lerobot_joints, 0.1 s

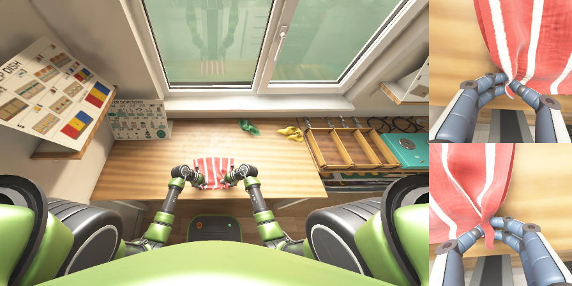R joints -10 -14 99 -140 79 -85, 361 -98 797, 1 1 -100, -1 -100 -1, 1, tips 0 -27 143, 12 -8 137, -12 -11 137. L joints -11 -15 100 -140 80 -85, 353 96 798, 0 -1 -100, -1 -100 1, 0, tips 0 21 143, 12 3 141, -12 5 140. Torso joints 717. Base. Head 0 58. Camera 100 0 1708, 53 0 -85, 0 -100 0
{"right_j1.pos": -10.4, "right_j2.pos": -14.2, "right_j3.pos": 99.4, "right_j4.pos": -139.7, "right_j5.pos": 78.9, "right_j6.pos": -84.8, "right_grip.pos": 1, "right_thumb_x.pos": 0.0, "right_thumb_y.pos": -27.5, "right_thumb_z.pos": 143.0, "right_index_x.pos": 11.5, "right_index_y.pos": -7.6, "right_index_z.pos": 137.1, "right_middle_x.pos": -11.5, "right_middle_y.pos": -11.3, "right_middle_z.pos": 137.0, "left_j1.pos": -10.8, "left_j2.pos": -14.9, "left_j3.pos": 100.1, "left_j4.pos": -139.6, "left_j5.pos": 79.6, "left_j6.pos": -85.0, "left_grip.pos": 0, "left_thumb_x.pos": 0.0, "left_thumb_y.pos": 21.1, "left_thumb_z.pos": 142.6, "left_index_x.pos": 11.5, "left_index_y.pos": 3.3, "left_index_z.pos": 141.4, "left_middle_x.pos": -11.5, "left_middle_y.pos": 4.6, "left_middle_z.pos": 140.2, "t1.pos": 716.9, "forward.pos": 0.0, "left.pos": 0.0, "turn_left.pos": 0.0, "pan.pos": -0.1, "tilt.pos": 58.0}

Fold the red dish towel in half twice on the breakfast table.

{"right_j1.pos": -10.2, "right_j2.pos": -14.2, "right_j3.pos": 99.3, "right_j4.pos": -140.4, "right_j5.pos": 79.0, "right_j6.pos": -84.8, "right_grip.pos": 0, "right_thumb_x.pos": 0.0, "right_thumb_y.pos": -4.9, "right_thumb_z.pos": 135.0, "right_index_x.pos": 11.5, "right_index_y.pos": -15.9, "right_index_z.pos": 135.9, "right_middle_x.pos": -11.5, "right_middle_y.pos": -18.9, "right_middle_z.pos": 135.2, "left_j1.pos": -10.6, "left_j2.pos": -14.9, "left_j3.pos": 100.1, "left_j4.pos": -139.9, "left_j5.pos": 79.9, "left_j6.pos": -85.2, "left_grip.pos": 0, "left_thumb_x.pos": 0.0, "left_thumb_y.pos": -2.3, "left_thumb_z.pos": 132.9, "left_index_x.pos": 11.5, "left_index_y.pos": 15.5, "left_index_z.pos": 134.7, "left_middle_x.pos": -11.5, "left_middle_y.pos": 14.5, "left_middle_z.pos": 135.2, "t1.pos": 716.8, "forward.pos": 0.1, "left.pos": -0.2, "turn_left.pos": 0.0, "pan.pos": -0.1, "tilt.pos": 58.0}
